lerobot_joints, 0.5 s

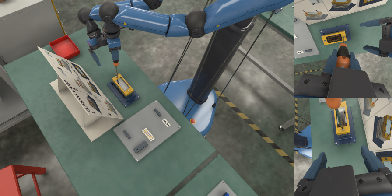R joints 26 21 67 32 -103 -112, 512 -294 952, 0 57 -82, 100 0 -1, 92. L joints -44 46 55 0 -100 19, 519 -200 1078, 0 0 -100, -42 -91 -1, 31. Torso joints 845. Base. Camera 844 347 1824, -35 -34 -88, -76 65 5
{"right_j1.pos": 25.5, "right_j2.pos": 20.8, "right_j3.pos": 67.3, "right_j4.pos": 32.0, "right_j5.pos": -102.9, "right_j6.pos": -112.1, "right_grip.pos": 97, "left_j1.pos": -43.6, "left_j2.pos": 45.6, "left_j3.pos": 54.6, "left_j4.pos": -0.3, "left_j5.pos": -100.2, "left_j6.pos": 18.8, "left_grip.pos": 33, "t1.pos": 845.0, "forward.pos": 0.0, "left.pos": 0.0, "turn_left.pos": 0.0}

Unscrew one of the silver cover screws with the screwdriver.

{"right_j1.pos": 25.5, "right_j2.pos": 20.8, "right_j3.pos": 67.3, "right_j4.pos": 32.0, "right_j5.pos": -102.8, "right_j6.pos": -112.1, "right_grip.pos": 97, "left_j1.pos": -43.6, "left_j2.pos": 45.1, "left_j3.pos": 55.6, "left_j4.pos": -0.6, "left_j5.pos": -100.2, "left_j6.pos": -29.8, "left_grip.pos": 0, "t1.pos": 845.0, "forward.pos": 0.1, "left.pos": -0.1, "turn_left.pos": 0.0}
